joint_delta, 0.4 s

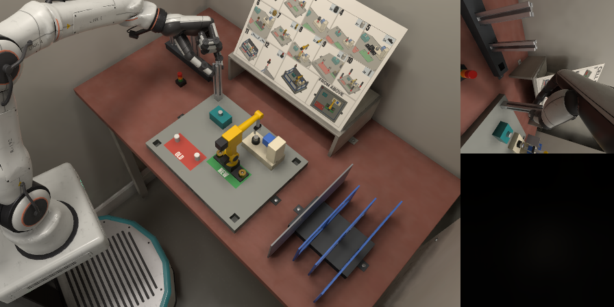R joints -32 17 99 -85 64 21, 679 135 145, 18 -73 -66, 97 24 -1, 4, tips 23 49 176, 22 85 178, 9 64 89, -15 61 79, -31 59 72. Torso joints 425. Base. Camera 288 -578 956, 28 45 -85, 85 -53 0

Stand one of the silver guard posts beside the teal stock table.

R516465546503447567496t501518494i503481494m500499500r500501500l501499501 B500500500
